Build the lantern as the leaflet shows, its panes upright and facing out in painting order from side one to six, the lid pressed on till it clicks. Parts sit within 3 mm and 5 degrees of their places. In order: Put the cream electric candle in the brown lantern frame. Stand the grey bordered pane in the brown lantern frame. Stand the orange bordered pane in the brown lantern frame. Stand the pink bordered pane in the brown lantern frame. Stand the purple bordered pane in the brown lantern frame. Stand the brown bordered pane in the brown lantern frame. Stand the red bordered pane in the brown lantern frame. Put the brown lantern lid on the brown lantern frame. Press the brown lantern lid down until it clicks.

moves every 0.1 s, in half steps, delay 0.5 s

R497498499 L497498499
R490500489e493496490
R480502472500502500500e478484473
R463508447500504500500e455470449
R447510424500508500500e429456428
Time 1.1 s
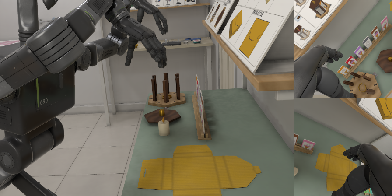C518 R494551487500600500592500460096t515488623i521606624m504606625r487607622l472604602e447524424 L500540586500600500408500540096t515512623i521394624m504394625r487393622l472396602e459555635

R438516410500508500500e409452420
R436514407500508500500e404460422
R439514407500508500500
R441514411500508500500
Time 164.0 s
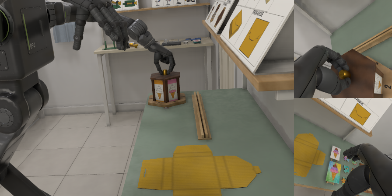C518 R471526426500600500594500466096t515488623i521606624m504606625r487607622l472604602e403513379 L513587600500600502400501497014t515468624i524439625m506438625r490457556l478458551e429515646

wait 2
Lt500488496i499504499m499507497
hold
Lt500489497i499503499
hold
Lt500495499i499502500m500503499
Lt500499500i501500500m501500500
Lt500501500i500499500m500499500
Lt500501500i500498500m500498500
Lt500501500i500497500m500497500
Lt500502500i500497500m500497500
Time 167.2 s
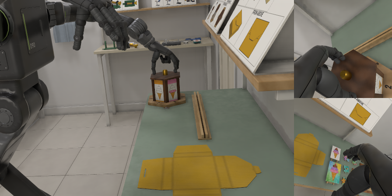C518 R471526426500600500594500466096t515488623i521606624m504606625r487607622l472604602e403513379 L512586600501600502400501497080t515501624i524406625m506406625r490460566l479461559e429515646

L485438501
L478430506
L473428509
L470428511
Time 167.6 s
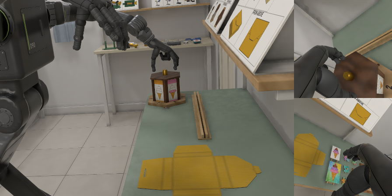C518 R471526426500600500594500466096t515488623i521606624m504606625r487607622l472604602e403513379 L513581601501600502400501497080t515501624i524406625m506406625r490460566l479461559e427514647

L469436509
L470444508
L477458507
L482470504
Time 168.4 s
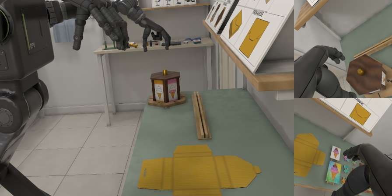C518 R471526426500600500594500466096t515488623i521606624m504606625r487607622l472604602e403513379 L504558603501600502400501497080t515501624i524406625m506406625r490460566l479461559e416511651

hold
hold
hold
L503498501
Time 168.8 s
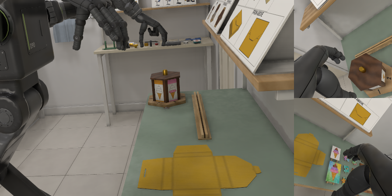C518 R471526426500600500594500466096t515488623i521606624m504606625r487607622l472604602e403513379 L502555603501600502400501497080t515501624i524406625m506406625r490460566l479461559e415511651

hold
hold
hold
hold
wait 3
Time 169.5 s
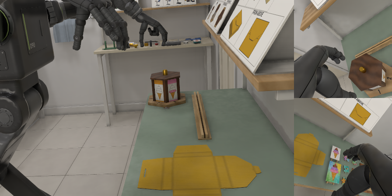C518 R471526426500600500594500466096t515488623i521606624m504606625r487607622l472604602e403513379 L502555603501600502400501497080t515501624i524406625m506406625r490460566l479461559e415511651

hold
hold
hold
hold
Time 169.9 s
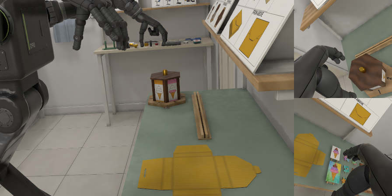C518 R471526426500600500594500466096t515488623i521606624m504606625r487607622l472604602e403513379 L502555603501600502400501497080t515501624i524406625m506406625r490460566l479461559e415511651

hold
hold
hold
hold
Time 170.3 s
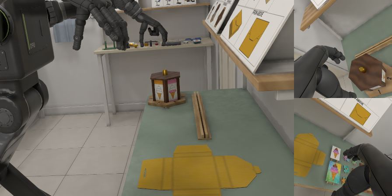C518 R471526426500600500594500466096t515488623i521606624m504606625r487607622l472604602e403513379 L502555603501600502400501497080t515501624i524406625m506406625r490460566l479461559e415511651

done
